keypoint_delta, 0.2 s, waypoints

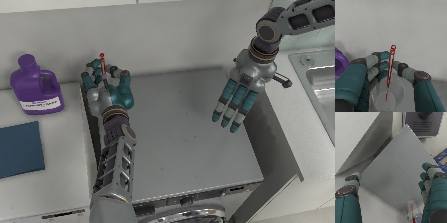R 344 972 697, 0 100 0, -55 0 -84, 202, tips 0 -119 232, 37 116 235, 0 116 235, -37 116 235. L -148 990 804, -24 24 94, 96 -11 28, 9, tips 0 18 231, 37 -16 233, 0 -19 234, -37 -23 233. Camera 1212, 7 84 54, 100 -9 0

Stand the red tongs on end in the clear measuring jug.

R500500500500500500500500500 L500502499491501498508499503t500487495i500507497m500510496r500506498
